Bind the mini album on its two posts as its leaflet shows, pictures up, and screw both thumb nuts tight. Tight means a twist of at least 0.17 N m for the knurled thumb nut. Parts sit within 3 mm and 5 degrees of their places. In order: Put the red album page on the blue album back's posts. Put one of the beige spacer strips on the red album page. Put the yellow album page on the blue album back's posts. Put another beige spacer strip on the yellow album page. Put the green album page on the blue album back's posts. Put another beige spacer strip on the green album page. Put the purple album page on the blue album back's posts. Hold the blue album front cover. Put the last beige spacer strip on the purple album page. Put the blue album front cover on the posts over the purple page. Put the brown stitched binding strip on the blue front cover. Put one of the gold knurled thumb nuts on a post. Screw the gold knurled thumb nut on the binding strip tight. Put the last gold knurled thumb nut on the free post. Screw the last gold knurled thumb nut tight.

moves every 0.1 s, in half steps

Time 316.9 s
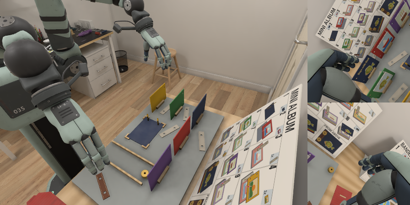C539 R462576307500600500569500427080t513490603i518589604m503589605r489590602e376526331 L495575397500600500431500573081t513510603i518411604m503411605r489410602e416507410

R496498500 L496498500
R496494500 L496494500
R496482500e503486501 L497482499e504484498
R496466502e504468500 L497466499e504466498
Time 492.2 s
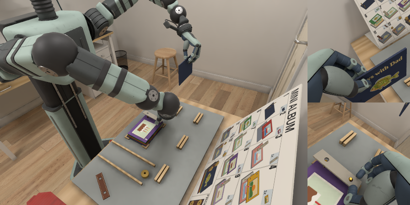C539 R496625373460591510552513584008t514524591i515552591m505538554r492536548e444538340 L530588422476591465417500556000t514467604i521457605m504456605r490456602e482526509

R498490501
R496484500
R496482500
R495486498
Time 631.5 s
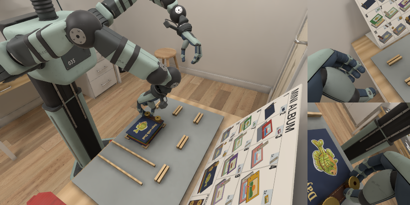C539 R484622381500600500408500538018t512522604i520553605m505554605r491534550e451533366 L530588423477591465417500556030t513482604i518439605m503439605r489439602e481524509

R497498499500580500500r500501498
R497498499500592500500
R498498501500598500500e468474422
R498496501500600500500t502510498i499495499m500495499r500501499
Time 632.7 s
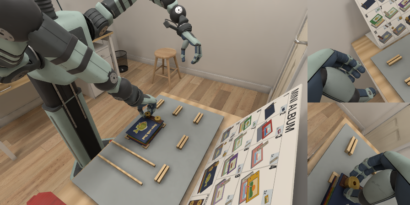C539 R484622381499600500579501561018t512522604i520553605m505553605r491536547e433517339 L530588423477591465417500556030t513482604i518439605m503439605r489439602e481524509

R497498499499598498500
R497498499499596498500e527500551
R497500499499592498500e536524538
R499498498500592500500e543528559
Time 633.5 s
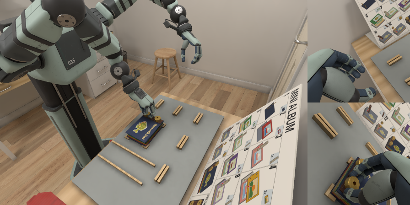C539 R484622381499600500575500434017t512523604i520552605m505553605r491536547e446520368 L530588423477591465417500556030t513482604i518439605m503439605r489439602e481524509

R496500497500572500500t502513497m500493497
R496500497500552500500
R496498497500530500500t501508498i499496499m500496498
Rt500502500i500499500m500499500
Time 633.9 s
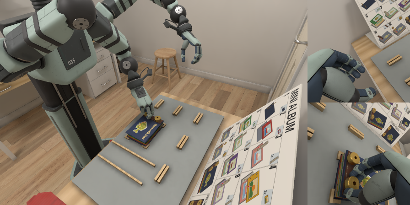C539 R484622381500600500544500410018t512522604i520552605m506553605r491536547e448524375 L530588423477591465417500556030t513482604i518439605m503439605r489439602e481524509

Rt500499500i500501500m500501500
Ri500501500m500501500
Ri500501500m500501500
Rt500499500i500501500m500501500
Rt500496500i500504500m500504500
Rt501494500i500508500m500507500r500499503
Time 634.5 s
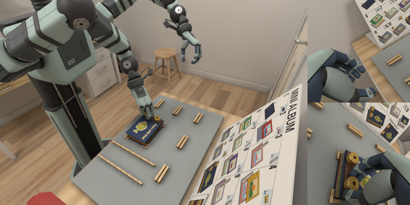C539 R484622381500600500543500410024t511519604i521555605m506556605r491536547e448524375 L530588423477591465417500556030t513482604i518439605m503439605r489439602e481524509

Rt501496500i499507500r500498505
Rt501499500r500498506
Rr500499505
hold
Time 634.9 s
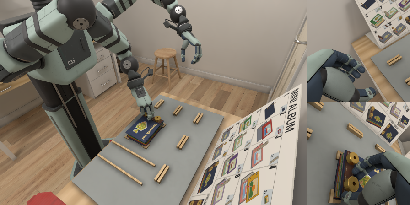C539 R484622381500600500543500410033t512516604i520562605m506562605r491534553e448524375 L530588423477591465417500556030t513482604i518439605m503439605r489439602e481524509

R497500499500494500500r500500502
R497500499500478500500
R497498499500452500500
R497498499502422499500
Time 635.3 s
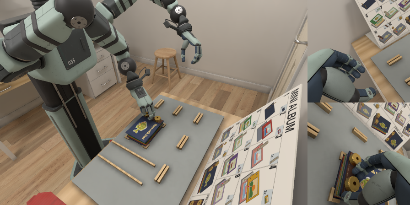C539 R484622381499600500558500419033t512516604i520562605m506562605r491534555e447522373 L530588423477591465417500556030t513482604i518439605m503439605r489439602e481524509

R497498499502402499500
R496498497502396499500e469472410
R497500499502400499500e463466425
R500500500500406500500e463470438
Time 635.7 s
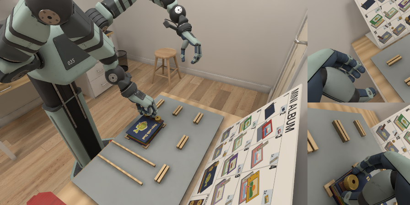C539 R484622380499600500597501477032t512516604i520562605m505560605r491534555e441515357 L530588423477591465417500556030t513482604i518439605m503439605r489439602e481524509

R502498504500412500500
R501498502502410499500
R497500499503404501500
R497500499503396501500
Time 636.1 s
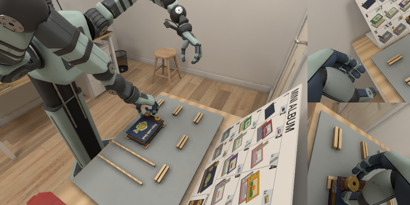C539 R484622381499600499591501542033t512516604i520562605m506562605r491534555e434515341 L530588423477591465417500556030t513482604i518439605m503439605r489439602e481524509

R497500499503390501500
R498500501502388499500
R498500501502386499500
R497500499500386500500
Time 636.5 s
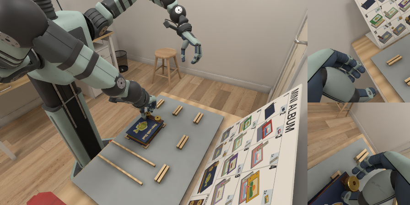C539 R484622381500600500533500594033t512516604i520562605m506562605r491534555e436521339 L530588423477591465417500556030t513482604i518439605m503439605r489439602e481524509

R497498499500386500500
R496498500500386500500
R494500501501386502500
R493500499498390501500
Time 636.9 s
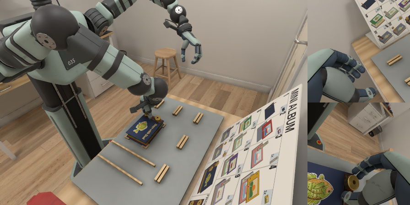C539 R484622381500600500452500588033t512516604i520562605m506562605r491534555e446528351 L530588423477591465417500556030t513482604i518439605m503439605r489439602e481524509

R495500498500390500500
R495498498500396500500
R495498498500422500500
R496498497498450501500t500503500i500497500m500498500
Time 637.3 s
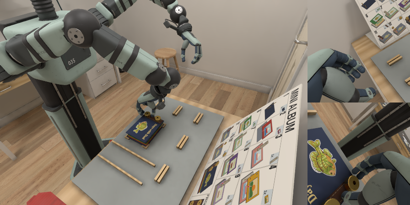C539 R484622381500600500406500535033t512516604i520562605m506562605r491534555e451533367 L530588423477591465417500556030t513482604i518439605m503439605r489439602e481524509

R496500497498476501500t500505500i500495500m500495500
Rt500505500i500495500
Rt500504500i500495500m500495500
Rt500504500i500495500m500495500
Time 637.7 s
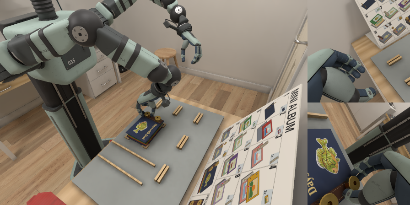C539 R484622381500600499403500525023t512521605i520556605m506557605r491534555e452534370 L530588423477591465417500556030t513482604i518439605m503439605r489439602e481524509

Rt500499500i500495500m500495500
Ri500499500m500497500
R497498499t501506499i500498499m500499499
Rt501513497i499496498m500497498r500500498
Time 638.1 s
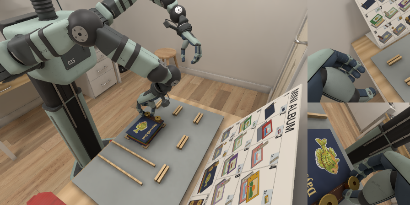C539 R484622381500600499403500525021t512520605i520554606m506554605r491534555e452534370 L530588423477591465417500556030t513482604i518439605m503439605r489439602e481524509

Rt502517496i499493498m499495498
Rt501514496m499494498r500500497
Rt501514496i499492498m499493497
Rr500500498
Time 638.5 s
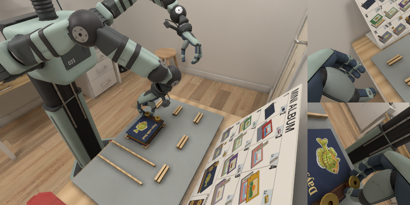C539 R484622381500600499403500525018t512523604i520554605m505554605r491534552e452534370 L530588423477591465417500556030t513482604i518439605m503439605r489439602e481524509

Rr500500498
hold
Rr500500498
hold
R496498500502504499500t502514496r500501498
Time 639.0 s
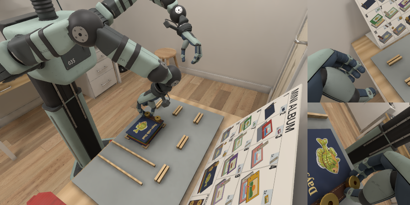C539 R484622381500600499403500525018t512523604i520554605m505554605r491534549e452534370 L530588423477591465417500556030t513482604i518439605m503439605r489439602e481524509

R496496500502512499500
R496496500500526500500
R496496500500548500500r500501499
R496496500500570500500
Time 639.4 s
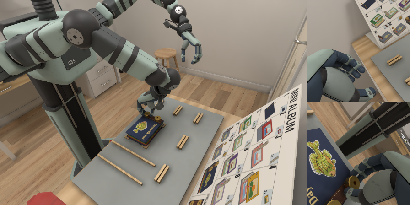C539 R484622381500600500413500549018t512523604i520553605m505554605r491535548e451533365 L530588423477591465417500556030t513482604i518439605m503439605r489439602e481524509

R496496500500586500500
R496496500500596500500
R496496502500600500500e465472424
R498498501499600498500
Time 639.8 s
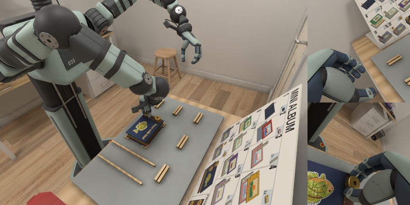C539 R484622381499600500465500594018t512523604i520553605m505554605r491535548e445527350 L530588423477591465417500556030t513482604i518439605m503439605r489439602e481524509

R498496501499598498500
R498496501502600499500
R500496500502600499500
R500498500499598498500
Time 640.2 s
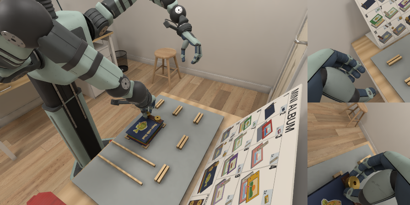C539 R484622381499600500536500593018t512523604i520553605m504554605r491535548e437521339 L530588423477591465417500556030t513482604i518439605m503439605r489439602e481524509

R500498500499600498500
R499496498499600498500e485482496
R499498498500600500500
R499498498500598500500
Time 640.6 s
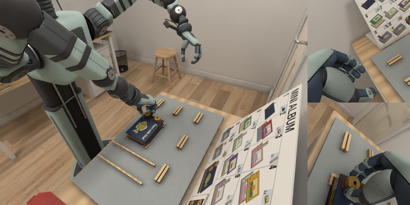C539 R484622381499600500589501545018t512523604i520553605m504554605r491535548e433516339 L530588423477591465417500556030t513482604i518439605m503439605r489439602e481524509

R500498500499594498500e524488557
R500498500499592498500e532510547
R497498499500592500500m501494498r500501499e539526548
R498496496500592500500
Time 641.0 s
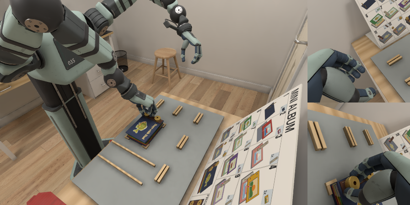C539 R484622381499600501598501480018t512523604i520553605m505554605r491536547e439517350 L530588423477591465417500556030t513482604i518439605m503439605r489439602e481524509

R498498496498596501500
R497498499497598499500
R496500500497592499500e527530578
R496500497499582498500
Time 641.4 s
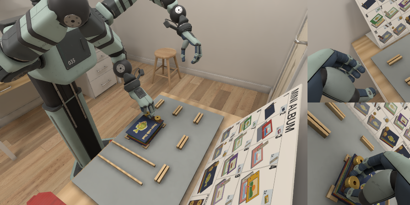C539 R484622381500600500565500424018t512523604i520553605m506554605r491536547e446521369 L530588423477591464417500556030t513482604i518439605m503439605r489439602e481524509

R496500495500562500500e511520541
R496498497500540500500t503512497m500495498
R496496497500520500500t501505499i499497499m500498499
Rt499500500i500501500m500501500
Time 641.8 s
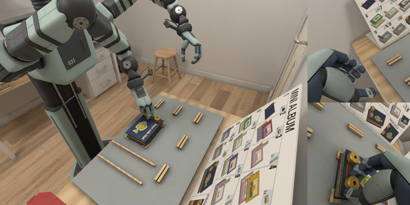C539 R484622381500600500543500410019t512522605i520554605m506555605r491536547e448523375 L530588423477591465417500556030t513482604i518439605m503439605r489439602e481524509

R496498497500502500500
Rt500499500i500501500m500501500
Ri500501500m500501500
Rt500498500i500502500m500503500
Rt500495500i500507500m500506500r500499502
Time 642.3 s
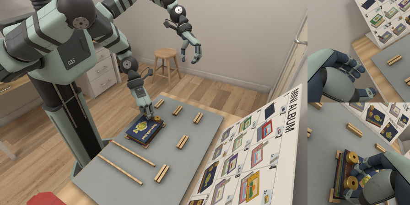C539 R484622381499600500543500410024t511520605i521556605m506557605r491536547e448524375 L530588423477591465417500556030t513482604i518439605m503439605r489439602e481524509

Rt501495500r500498505
Rt501497500r500498506
Rr500499505
Ri499500500m499501500r500499504
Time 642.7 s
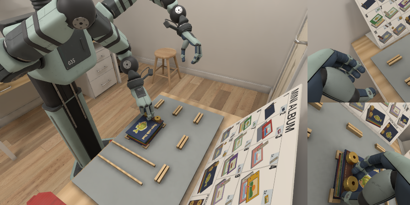C539 R484622380499600500543500410033t512516605i521562606m506562605r492534553e448523375 L530588423477591465417500556030t513482604i518439605m503439605r489439602e481524509

R498500501500498500500
R498500501500484500500
R501500502500464500500
R501500502502434499500
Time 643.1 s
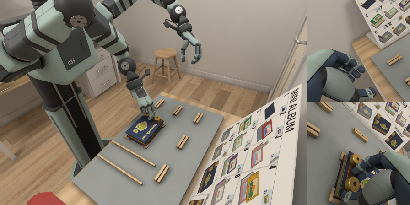C539 R484622381499600500559500419033t512516605i520562605m505562605r492533555e447522374 L530588423477591465417500556030t513482604i518439605m503439605r489439602e481524509

R498500501502408499500
R496498500502398499500
R496498500502402499500
R498500501500404500500e465484406
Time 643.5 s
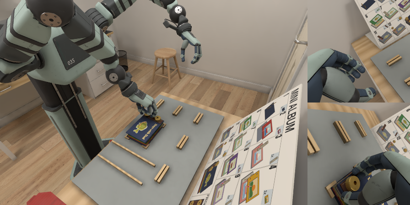C539 R484622381499600500597501477033t512516605i520562605m505562605r492533555e442517358 L530588423477591465417501556030t513482604i518439605m503439605r489439602e481524509

R498500501500406500500m501502501e462476436
R498498501502406499500m501500500e465482448
R496496500502402499500
R496498500503396501500
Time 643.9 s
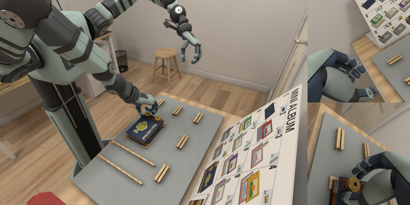C539 R484622382500600499589501545033t512516605i520562605m506562605r492533555e435514345 L530588423477591464417500556030t513482604i518439605m503439605r489439602e481524509

R496500497503392501500
R496500497503388501500
R496498497502402499500
R496498500502430499500
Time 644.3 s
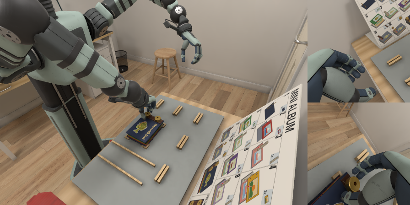C539 R484622381500600500537500593033t512516605i520562605m506562605r492533555e435519340 L530588423477591465417500556030t513482604i518439605m503439605r489439602e481524509

R496498500500458500500
hold
hold
hold
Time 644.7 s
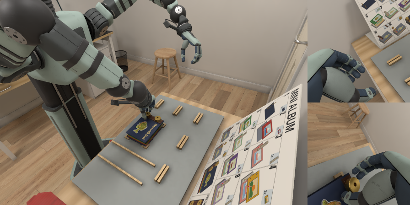C539 R483622381500600500525500597033t512516605i520562605m506562605r492533555e437520341 L530588423477591465417500556030t513482604i518439605m503439605r489439602e481524509

Rt500501500i500499500
R499500498500500500500t500505500i500496500m499496500
R499500498500498500500t500508500i500495500m499493500
Rt500506500i500494500m500495500
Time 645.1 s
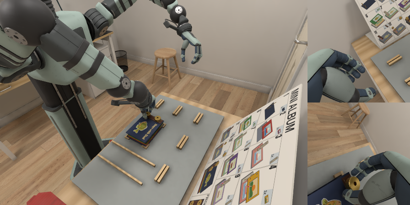C539 R484622381500600500524500597023t512521605i520558606m505557605r492533555e437521341 L530588423477591465417500556030t513482604i518439605m503439605r489439602e481524509

Rt500505500i500494500m500495500
R497500499t500500499i500495500m500495500
R497502499500502500500t501511497i500496498m500495498
R497504499500512500500t502522493i499492497m500491496r500500498
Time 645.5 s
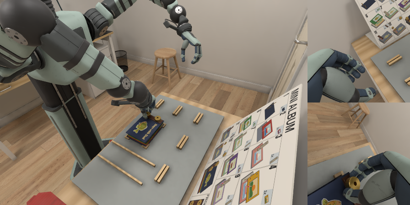C539 R484623381500600500526500597018t512523604i520553605m505555605r492533555e437521341 L530588423477591465417500556030t513482604i518439605m503439605r489439602e481524509

R497502499500526500500t503530488i498488495m499488494
R498500501500548500500i498489496r500500497
R500500500500568500500t504529488i498488496m499486494
R500500500500578500500t505526489r500500498
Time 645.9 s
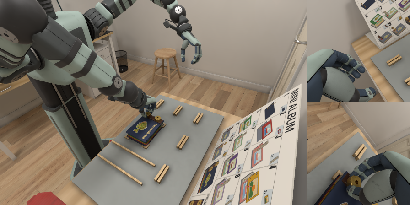C539 R483623381499600500560501580009t511529603i519550604m504552604r492533552e435519339 L530588423477591465417500556030t513482604i518439605m503439605r489439602e481524509

R498500501499576498500t505524489i498489496r500500498
R501500502499558498500
R501498502500538500500r500500498
R500498500500520500500t505523490i499490497m500489496r500501498
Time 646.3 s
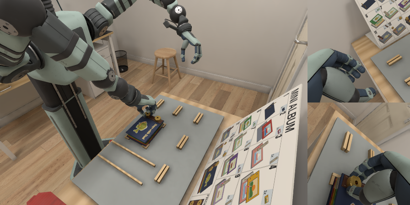C539 R484623381499600500585501552009t511528603i519550604m504551604r492533550e434516341 L530588423477591465417500556030t513482604i518439605m503439605r489439602e481524509

Rt505522491m500490496
Rt504520492i499491497m500491497r500501498
Rt503517494i499493497m501493497
Rt502512496i499495498m500495498
Rt501505499i499498500m500498500r500500501
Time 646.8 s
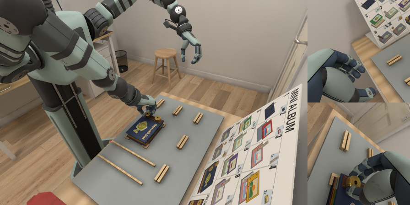C539 R484623381499600500586501551011t511527604i520550604m505551604r491535547e434515342 L530588423477591465417500556030t513482604i518439605m503439605r489439602e481524509

R500498500t500501500i500501500m499500500
Rt500500499i500501500m500501500
Rt500500499i500501500m500501500
Ri500501500m500501500
Rt501499500i500503500m500503500
